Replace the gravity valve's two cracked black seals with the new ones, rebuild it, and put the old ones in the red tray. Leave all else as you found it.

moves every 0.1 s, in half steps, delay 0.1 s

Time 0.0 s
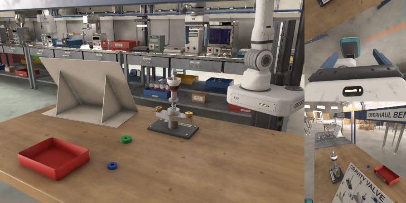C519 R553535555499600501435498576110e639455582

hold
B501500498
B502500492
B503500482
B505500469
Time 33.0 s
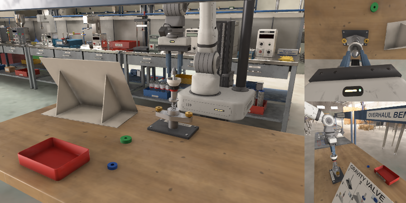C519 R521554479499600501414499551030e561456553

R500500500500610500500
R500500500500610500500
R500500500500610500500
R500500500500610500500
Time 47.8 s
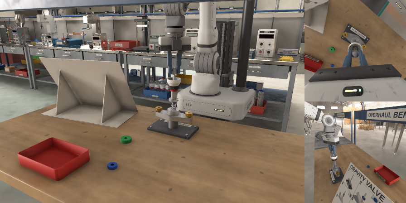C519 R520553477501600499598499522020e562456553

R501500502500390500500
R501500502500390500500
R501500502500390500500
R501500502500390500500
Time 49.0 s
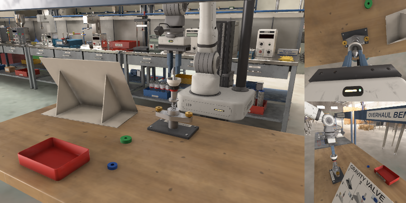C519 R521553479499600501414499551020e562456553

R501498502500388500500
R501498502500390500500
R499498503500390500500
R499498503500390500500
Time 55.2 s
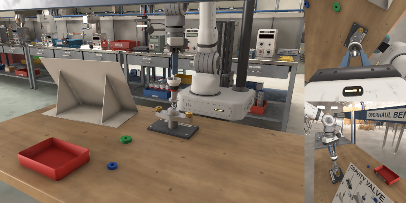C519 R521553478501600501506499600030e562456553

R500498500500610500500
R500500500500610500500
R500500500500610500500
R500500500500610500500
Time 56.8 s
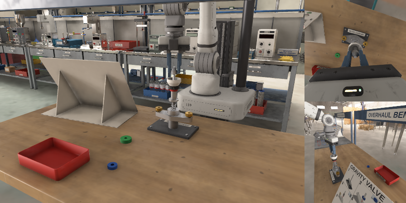C519 R520553477502600499598498482021e562456553

hold
hold
R500500500500500500493
R500500500500500500504
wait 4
R500500500500478500500
R500500500500452500500
R500500500500424500500
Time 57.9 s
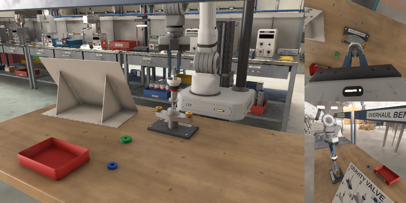C519 R520553477502600499600498492021e562456553

R501500502500404500500
R501500502500392500500
R501500502500390500500
R501500502500390500500
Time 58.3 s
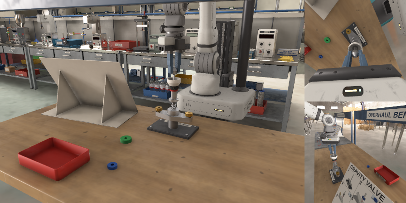C519 R520553477502600500581498558021e562456553

R501500502500390500500
R503500501500390500500
R503498501500390500500
R503498501500390500500
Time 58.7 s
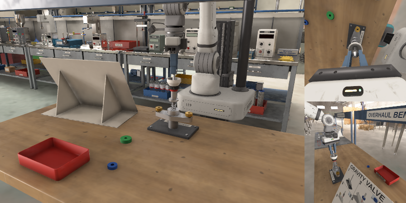C519 R521553478500600501516499599021e562456553

R501498502502390499500
R501498502502390499500
R501498502500390500500
R501498502500390500500
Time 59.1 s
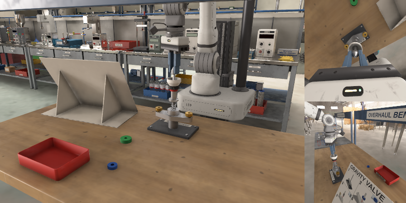C519 R521553478500600502440499580020e562456553

R501498502500390500500
R501498502500390500500
R500498500500390500500
R500498500500390500500
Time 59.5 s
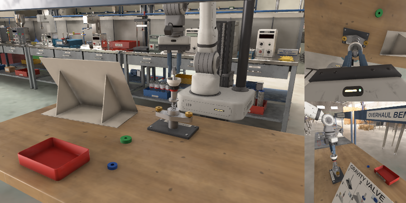C519 R521553479499600501401499513020e562456553

R500498500500390500500
R500498500500390500500
R502498499500388500500
R502498499500388500500
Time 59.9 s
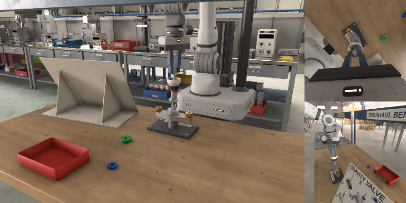C519 R520553479499600500421499438020e562456553

R502496499500390500500
R502496499500390500500
R503496501500390500500
R503496501500390500500
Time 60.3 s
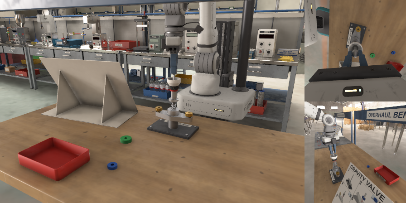C519 R519553479499600499490499401020e562456553

R503496501500394500500
R501496502500412500500
R501496502500436500500
R501496502500464500500
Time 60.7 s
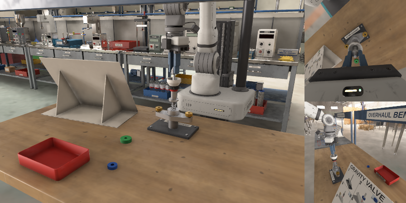C519 R519553478500600499555499417020e562456553

hold
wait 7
R501500502
hold
hold
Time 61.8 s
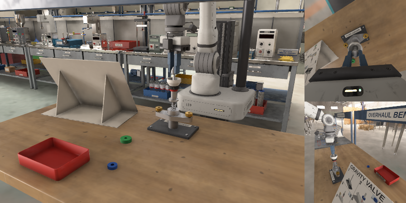C519 R519553478500600499563499423020e562456553

hold
R500500500
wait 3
R500500500500500500515
R500500500500500500510
hold
hold
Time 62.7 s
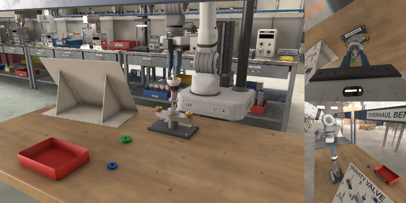C519 R519553478500600499563499423032e562456553

hold
hold
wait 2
R501498502500522500500
R501496502500548500500
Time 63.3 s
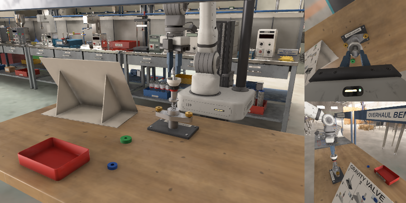C519 R519553478500600499563499423030e562456553

R501496502500576500500
R500498500500598500500
R500500500500608500500
R500500500500610500500
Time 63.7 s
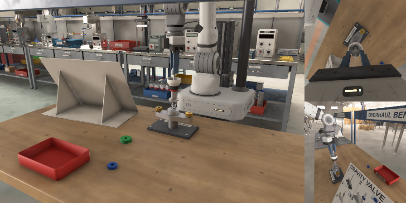C519 R519552479499600499508499400030e562456553

R500500500500610500500
R500500500500610500500
R500500500500610500500
R500500500500610500500
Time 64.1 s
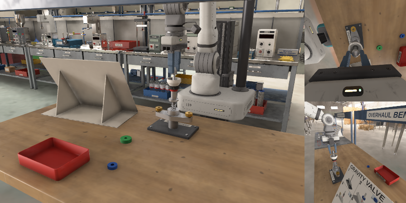C519 R520552479499600499434499424030e562456553

R500500500500610500500
R500500500500610500500
R501500502500610500500
R501500502500610500500
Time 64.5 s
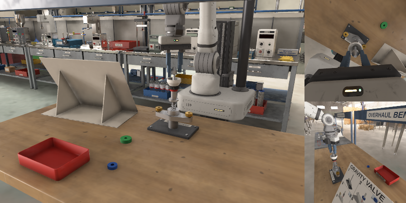C519 R520552479499600500400499494030e562456553

R500500500500610500500
R500500500500610500500
R500500500500610500500
R500500500500610500500
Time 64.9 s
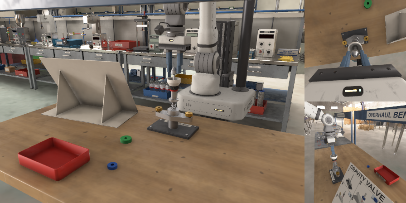C519 R521553479499600501426498567030e562456553

R500500500500610500500
R500500500500610500500
R500498500500610500500
R500498500500610500500
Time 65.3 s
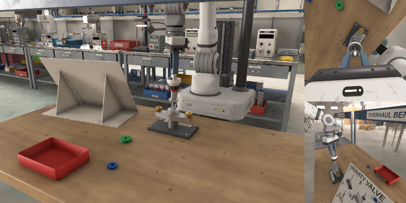C519 R521553478500600502497498600030e562456553

R500500500500610500500
R500502500500610500500
R500500500500610500500
R500500500500610500500
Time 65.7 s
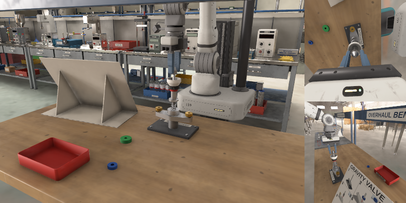C519 R521553477502600501569498572030e562456553

R500500500500610500500
R500500500500606500500
R500500500500588500500
R500500500500564500500
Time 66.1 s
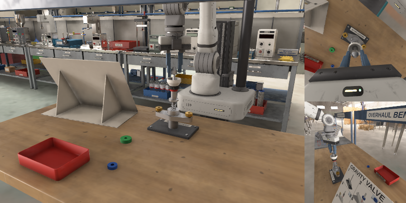C519 R520553477502600500600498504030e562456553

R500500500501536502500
hold
hold
hold
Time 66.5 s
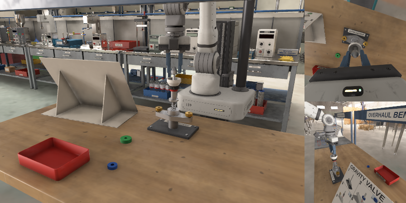C519 R520553477501600500598499481030e562456553

R500498500500500500493
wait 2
R500500500498500501493
R500500500498500501493
hold
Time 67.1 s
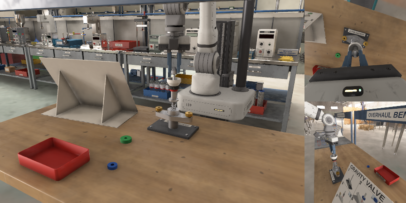C519 R520553477501600500598499481021e562456553

hold
R500500500500500500493
R500500500502500499504
hold
hold
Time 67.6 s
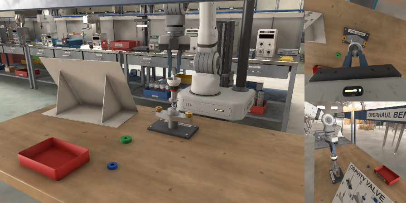C519 R520553477501600499598499481020e562456553

hold
hold
R500500500500478500500
R500500500500452500500
R500500500499422498500
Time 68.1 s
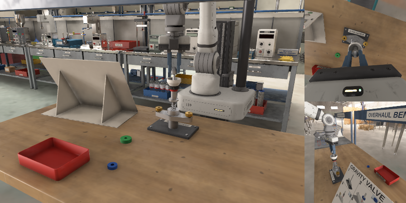C519 R520553477501600500599499487020e562456553

R500500500499402498500
R501500502500392500500
R501500502500390500500
R501500502500390500500
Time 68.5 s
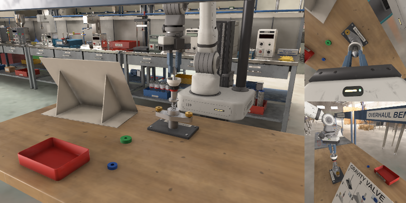C519 R520552477501600500587499550020e562456553

R500500500500390500500
R500500500500390500500
R500500500502390499500
R501500502502390499500
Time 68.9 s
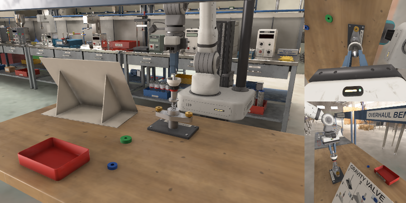C519 R521552478501600501525499597020e562456553

R501500502500390500500
R501500502500390500500
R501498502500390500500
R501498502502390499500
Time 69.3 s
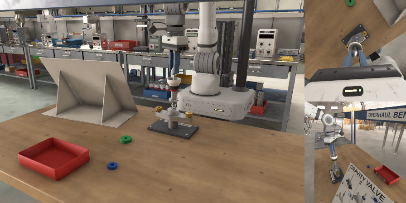C519 R521552478499600501448499586020e562456553

R501498502502390499500
R501498502500390500500
R501498502500390500500
R501498502500390500500
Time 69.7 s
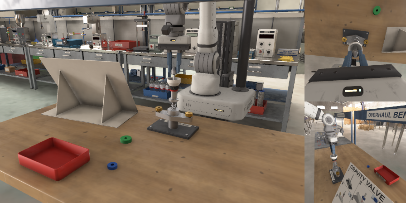C519 R521552479499600501403499523020e562456553

R501500502502390499500
R501500502500390500500
R501498502500390500500
R501498502500390500500
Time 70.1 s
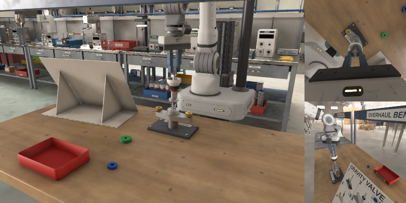C519 R520552479499600500416499446020e562456553

R501498502500390500500
R501498502500390500500
R501498502500390500500
R501498502500390500500
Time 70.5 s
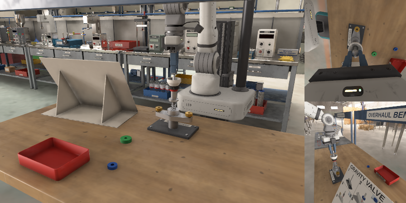C519 R519552479499600499479499402020e562456553

R500498500500394500500
R500498500500412500500
R500500500500436500500
R500500500500464500500
